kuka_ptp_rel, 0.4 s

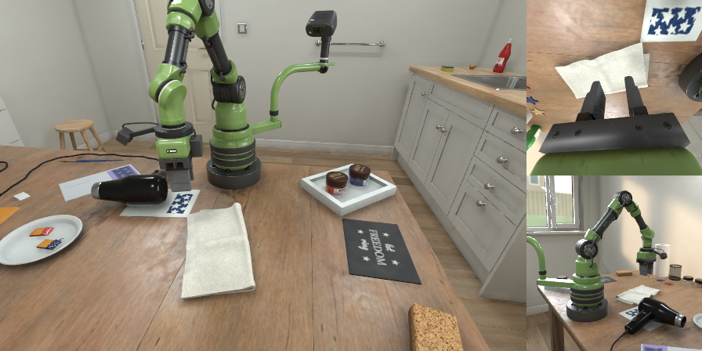R joints 51 33 111 -10 41 -122, 189 -232 150, 0 0 -100, -87 50 -1, 33. Camera 669 -383 424, -70 53 -48, 60 80 0

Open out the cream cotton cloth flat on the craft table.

PTP_REL {A1 -6.35, A2 7.89, A3 18.01, A4 8.51, A5 -29.99, A6 8.99}
GRIP(34.1)
